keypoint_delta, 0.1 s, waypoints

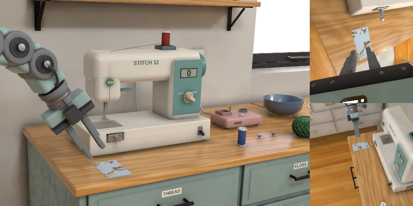R -140 343 994, 47 84 26, 74 -54 41, 27. Camera 407, 1 22 98, 100 -3 0

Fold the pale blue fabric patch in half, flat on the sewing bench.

R509472507456519475498511497
